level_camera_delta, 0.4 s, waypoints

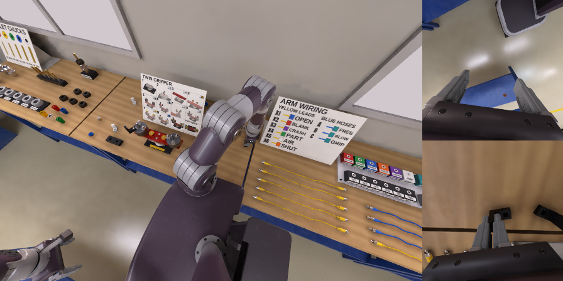R 217 818 441, -1 100 0, 14 0 99, 10. L -497 677 -87, 0 100 0, 60 0 -80, 89. Base. Head -69 61. Camera 859, 0 87 49, 100 0 0

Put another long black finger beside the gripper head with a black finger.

R480467501500495500490 L500500500 B500500500
